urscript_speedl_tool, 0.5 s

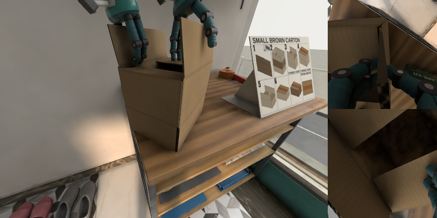R 73 26 350, 14 95 -27, -44 30 85, 126, tips 0 -74 143, 12 73 146, -12 71 147. L -78 50 338, 16 99 5, -77 10 63, 0, tips 0 11 144, 12 -5 146, -12 -2 145. Base. Head -3 32. Camera 257, 0 53 85, 100 0 0

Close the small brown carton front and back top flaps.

speedl(in_tool([0.013, 0.033, -0.011, -0.01, 0.02, 0.05]), a=5) # right
rq_move(0) # right
set_thumb([0.000, -0.003, 0.000]) # right
set_index([0.000, 0.000, 0.000]) # right
set_middle([0.000, 0.006, -0.002]) # right
speedl(in_tool([0.000, 0.000, 0.000, 0.00, 0.00, 0.00]), a=5) # left
rq_move(255) # left
set_thumb([0.000, 0.000, 0.000]) # left
set_index([0.000, 0.003, -0.002]) # left
set_middle([0.000, 0.000, 0.000]) # left
set_base([0.000, 0.000, 0.000])
set_head([0.00, 0.00])
